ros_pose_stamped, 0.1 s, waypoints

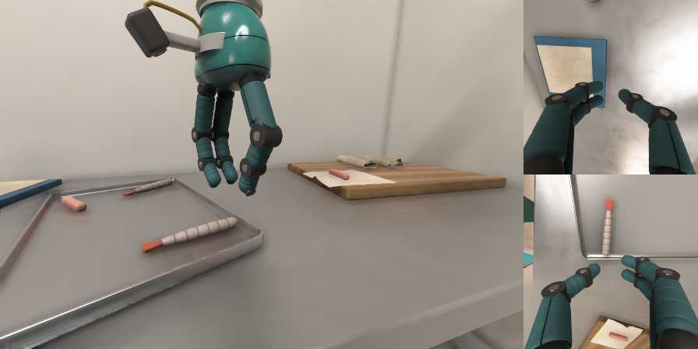R 397 -66 911, 0 0 -100, 92 39 0, 30, tips 0 -24 146, 12 23 147, -12 23 147. L 507 308 936, 19 0 -98, -98 1 -19, 21, tips 0 20 145, 12 -19 146, -12 -18 147. Base. Head -18 12. Camera 183 -29 956, 93 -30 -21, -31 -95 0
right_pose: {position: {x: 0.3968, y: -0.0665, z: 0.9105}, orientation: {x: 0.551, y: 0.834, z: 0.002, w: 0.001}}
right_gripper: {position: 0.0298}
right_thumb: {thumb_x: 0.0000, thumb_y: -0.0238, thumb_z: 0.1456}
right_index: {index_x: 0.0115, index_y: 0.0231, index_z: 0.1468}
right_middle: {middle_x: -0.0115, middle_y: 0.0230, middle_z: 0.1468}
left_pose: {position: {x: 0.5069, y: 0.3084, z: 0.9361}, orientation: {x: -0.701, y: 0.707, z: -0.070, w: 0.067}}
left_gripper: {position: 0.0210}
left_thumb: {thumb_x: 0.0000, thumb_y: 0.0196, thumb_z: 0.1453}
left_index: {index_x: 0.0115, index_y: -0.0187, index_z: 0.1464}
left_middle: {middle_x: -0.0115, middle_y: -0.0183, middle_z: 0.1465}
base: {forward: 0.0000, left: 0.0000, turn_left: 0.000}
head: {pan: -0.313, tilt: 0.209}

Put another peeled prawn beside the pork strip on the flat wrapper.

right_pose: {position: {x: 0.3831, y: -0.0386, z: 0.8944}, orientation: {x: 0.597, y: 0.802, z: 0.000, w: 0.001}}
right_gripper: {position: 0.0299}
right_thumb: {thumb_x: 0.0000, thumb_y: -0.0239, thumb_z: 0.1456}
right_index: {index_x: 0.0115, index_y: 0.0232, index_z: 0.1468}
right_middle: {middle_x: -0.0115, middle_y: 0.0232, middle_z: 0.1468}
left_pose: {position: {x: 0.5068, y: 0.3084, z: 0.9357}, orientation: {x: -0.698, y: 0.710, z: -0.070, w: 0.067}}
left_gripper: {position: 0.0218}
left_thumb: {thumb_x: 0.0000, thumb_y: 0.0197, thumb_z: 0.1453}
left_index: {index_x: 0.0115, index_y: -0.0191, index_z: 0.1463}
left_middle: {middle_x: -0.0115, middle_y: -0.0184, middle_z: 0.1465}
base: {forward: 0.0004, left: 0.0001, turn_left: 0.000}
